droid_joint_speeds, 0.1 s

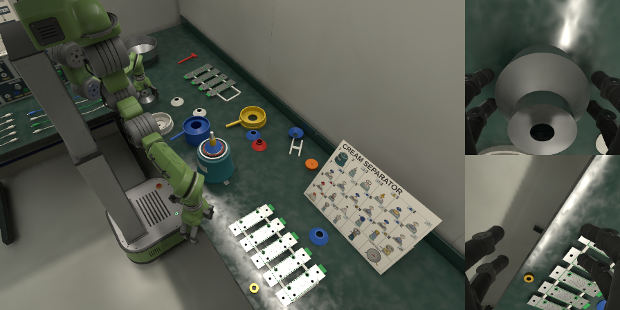R joints 88 -9 70 42 134 129 15, 96 -642 987, 0 0 -100, 86 51 0, 79, tips 19 -47 147, 18 48 147, -18 48 147, -18 -48 147. L joints 27 -33 24 97 146 107 -51, 278 296 814, 0 0 -100, 98 18 0, 101, tips 18 59 147, 18 -59 146, -18 -59 146, -18 59 146. Torso joints 837. Base. Camera -53 -1101 1919, 35 54 -77, 83 -56 -2

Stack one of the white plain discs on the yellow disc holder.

[0.00, 0.00, 0.00, 0.00, 0.00, 0.00, 0.00, 0.38, 0.000, 0.000, 0.000, 0.000, 0.000, 0.000, 0.000, 0.000, 0.000, 0.000, 0.000, 0.000, 0.02, 0.02, 0.00, -0.02, 0.00, 0.01, -0.02, 0.31, 0.000, -0.065, 0.000, 0.000, 0.062, 0.000, 0.000, 0.060, 0.000, 0.000, -0.062, 0.000, 0.000, 0.000, 0.000, 0.00]
